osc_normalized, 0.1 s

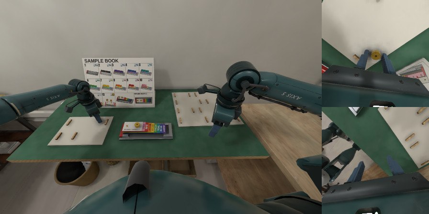R 327 -253 1027, 0 0 -100, 80 -60 0, 66. L 562 275 901, 0 0 -100, 88 48 0, 38. Base. Camera 111 -13 1366, 72 -11 -68, -16 -99 0

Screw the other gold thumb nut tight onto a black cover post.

[0.000, 0.000, 0.000, 0.000, 0.000, 0.000, -0.20, 0.000, 0.000, 0.000, 0.000, 0.000, 0.000, 1.00, 0.000, 0.000, 0.000]
